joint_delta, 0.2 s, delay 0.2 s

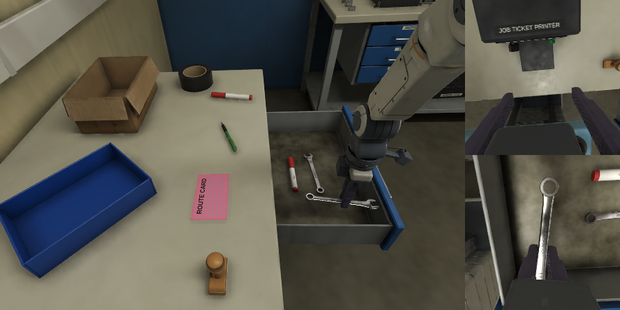R joints 91 43 112 0 25 -83, 270 -591 790, 0 -1 -100, -14 -99 1, 13. L joints -44 20 69 0 91 44, 591 -119 1162, 0 0 -100, 0 -100 0, 80. Torso joints 666. Camera 503 -180 1348, 6 -72 -70, -100 -4 -5

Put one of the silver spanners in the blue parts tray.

R476363504505627504495 L500500500500500500500
